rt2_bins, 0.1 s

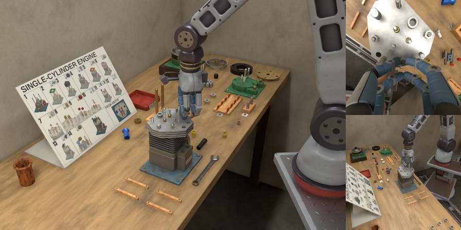R 650 -205 188, 0 -1 -100, 15 -99 0, 8, tips 18 -12 146, 18 12 145, -18 6 144, -18 -6 143. Base. Camera 755 753 761, -5 -85 -52, -100 6 0

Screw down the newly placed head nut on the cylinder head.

0 128 128 128 127 128 125 255 128 128 128 128 128 128 128 128 128 128 128 128 128 128 128
